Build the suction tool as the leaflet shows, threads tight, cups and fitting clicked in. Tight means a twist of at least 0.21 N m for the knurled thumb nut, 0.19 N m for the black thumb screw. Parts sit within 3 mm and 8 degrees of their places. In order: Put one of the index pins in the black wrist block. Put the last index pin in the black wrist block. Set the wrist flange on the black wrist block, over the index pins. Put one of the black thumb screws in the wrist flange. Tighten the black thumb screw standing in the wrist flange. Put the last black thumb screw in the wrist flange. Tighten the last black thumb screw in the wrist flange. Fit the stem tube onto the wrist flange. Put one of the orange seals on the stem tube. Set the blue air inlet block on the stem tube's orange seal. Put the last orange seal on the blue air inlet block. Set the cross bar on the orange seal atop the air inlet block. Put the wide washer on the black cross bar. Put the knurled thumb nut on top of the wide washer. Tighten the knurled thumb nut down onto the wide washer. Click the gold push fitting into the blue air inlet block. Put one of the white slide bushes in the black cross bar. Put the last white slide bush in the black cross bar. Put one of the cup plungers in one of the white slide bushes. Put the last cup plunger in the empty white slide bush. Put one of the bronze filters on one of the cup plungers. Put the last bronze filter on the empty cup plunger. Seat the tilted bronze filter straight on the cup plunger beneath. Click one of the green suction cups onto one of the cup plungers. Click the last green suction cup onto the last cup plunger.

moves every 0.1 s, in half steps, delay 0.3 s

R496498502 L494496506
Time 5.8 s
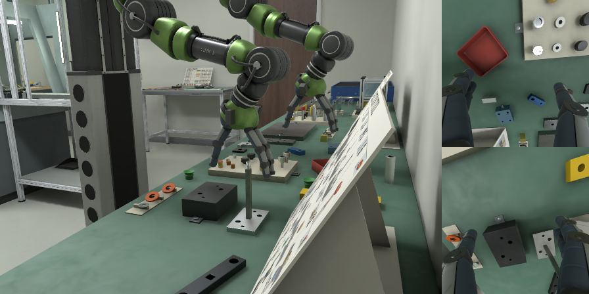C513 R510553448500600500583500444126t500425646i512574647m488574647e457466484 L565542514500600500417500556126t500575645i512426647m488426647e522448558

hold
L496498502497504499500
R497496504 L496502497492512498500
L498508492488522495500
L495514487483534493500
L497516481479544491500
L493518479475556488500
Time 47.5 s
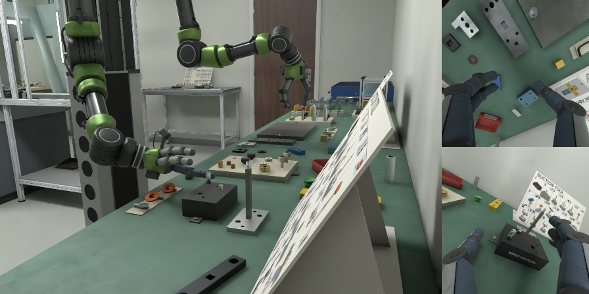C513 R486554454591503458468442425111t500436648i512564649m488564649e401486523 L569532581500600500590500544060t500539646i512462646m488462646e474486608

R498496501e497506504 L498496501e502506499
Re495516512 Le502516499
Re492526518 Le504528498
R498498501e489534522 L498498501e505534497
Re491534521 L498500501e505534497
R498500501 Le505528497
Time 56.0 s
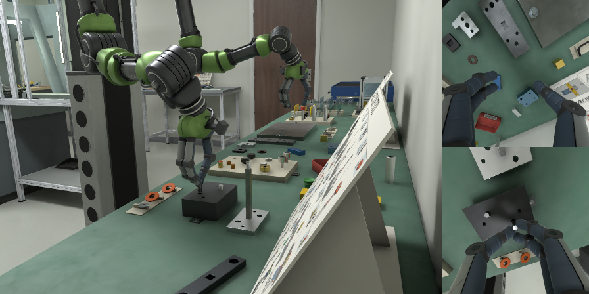C513 R486555435497600492438492422000t500491645i512510647m488502644e424486493 L569532581500600500590500544060t500539646i512462646m488462646e475492608

hold
hold
hold
hold
R498508501
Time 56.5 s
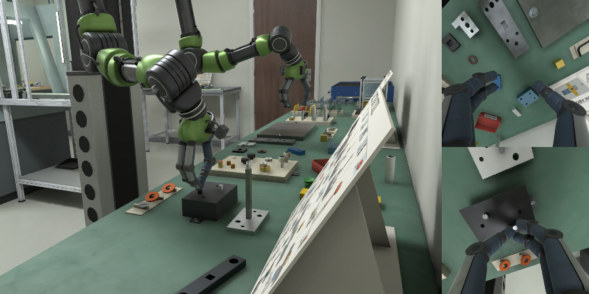C513 R486557435497600492438492422000t500491645i512510647m488502644e424486493 L569532581500600500590500544060t500539646i512462646m488462646e475492608

R497514499t500504498i500491496
R497514499t500501500i500497499
Rt500499500i500501500m500501500
Rt500498500i500502500m500503500
Rt500497500i500504500m500504501
Rt500496500i500505500m500505501
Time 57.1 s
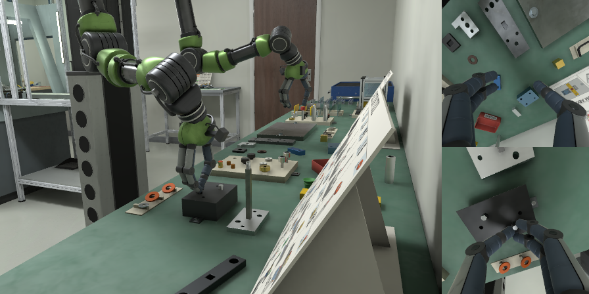C513 R486559435497600492438492422000t500490645i512510647m488502644e424486493 L569532581500600500590500544060t500539646i512462646m488462646e475492608

Rt500490500i500508499m500512501
R500500500t500489500m500512501
Rt500490500m500510501
Rt500492500
R499498503m500503501
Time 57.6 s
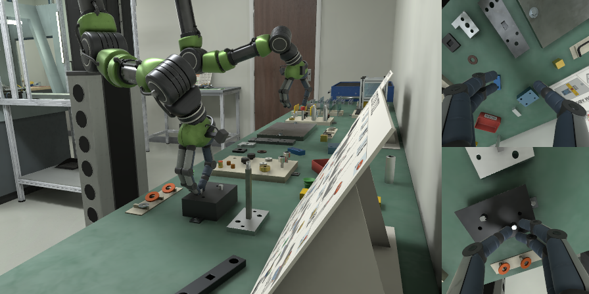C513 R486559435497600492438492422009t500485645i512515647m488508645e424486493 L569532581500600500590500544060t500539646i512462646m488462646e475492608

R499484503t500496501
R497470504t500498501
R498470501t500503501
R498480501t500505500
Rt500505500
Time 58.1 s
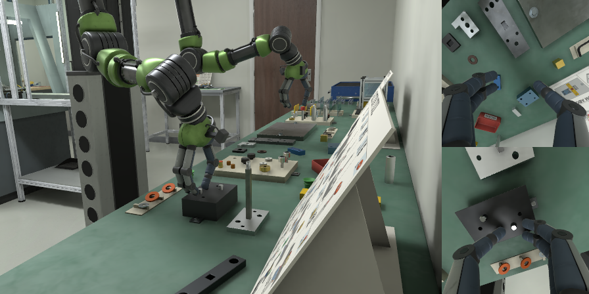C513 R486559435497600492438492422027t500475645i512519646m488518646e424486492 L569532581500600500590500544060t500539646i512462646m488462646e475492608

hold
Rt500502500
R498498501
hold
hold
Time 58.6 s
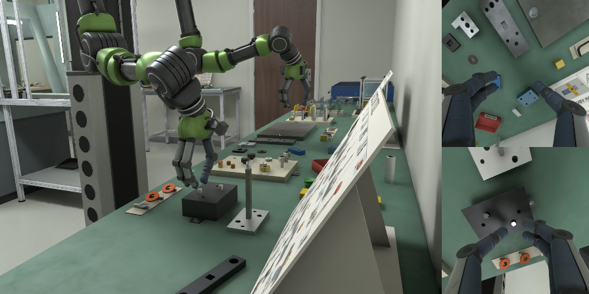C513 R486555435497600492438492422023t500479646i512519646m488519647e424486493 L569532581500600500590500544060t500539646i512462646m488462646e475492608

R514482492500504500500
R532466483499508498500t500499500m500501500
R554446469497514499500
R566434458497520499500
R575424450497526499500m500501500
R581420444496528497500
R581422447496528497500
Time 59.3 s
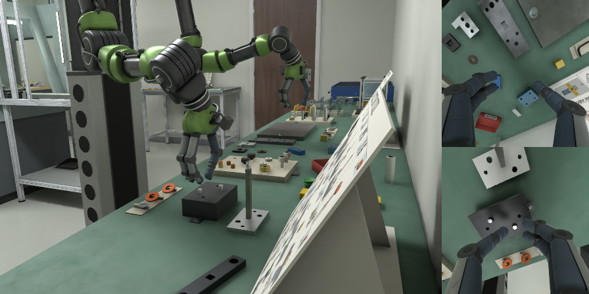C513 R490551432497600492435492424023t500479646i512519646m488519647e426485491 L569532581500600500590500544060t500539646i512462646m488462646e475492608

R574432451496522497500
R560456463497516499500
R545480473
R526496486
R514500492499502498500
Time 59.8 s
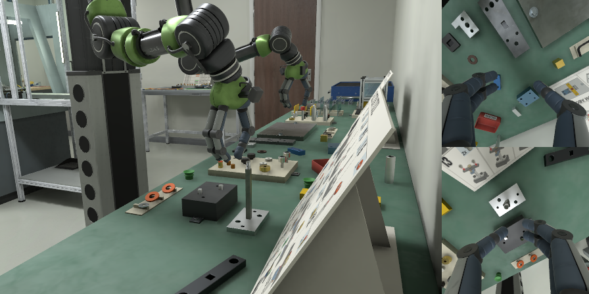C513 R505537422496599490423491437024t500479646i512519646m488520647e437477481 L569532581500600500590500544060t500539646i512462646m488462646e475492608

hold
hold
hold
hold
R496510502
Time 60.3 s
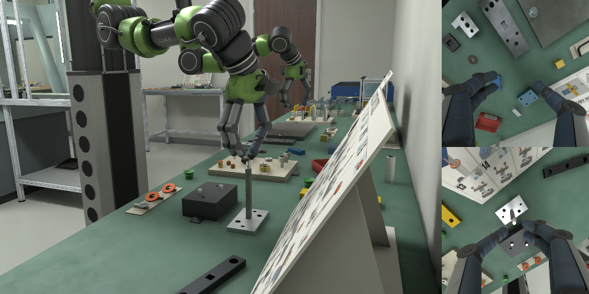C513 R512535418496599490421491440024t500479646i512519646m488520647e442472477 L569532581500600500590500544060t500539646i512462646m488462646e475492608

R496526502
R496542502
R498552501
R500552500
R498548501
R498540501
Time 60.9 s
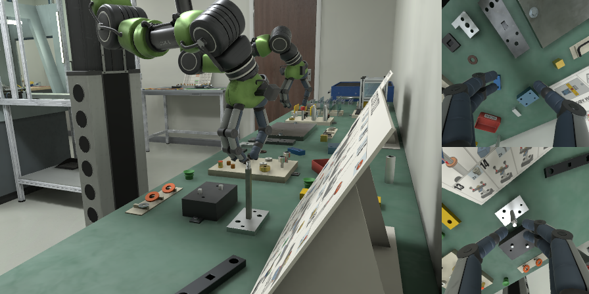C513 R511538418496599490421491440024t500479646i512519646m488520647e442472477 L569532581500600500590500544060t500539646i512462646m488462646e475492608

R496532502
R496520502
hold
hold
Rt500504500i500496500m500496500
